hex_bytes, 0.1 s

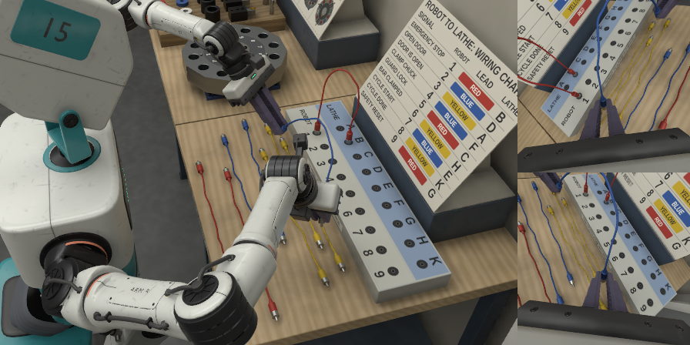R 127 868 777, 31 85 42, 92 -16 -36, 14. L 50 869 1063, 51 85 -14, -55 20 -81, 14. Base. Camera 973, 0 69 72, 100 0 0

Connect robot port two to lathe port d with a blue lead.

8788078557C98CA86FFFF8207B182E8228B576EFF0800800800
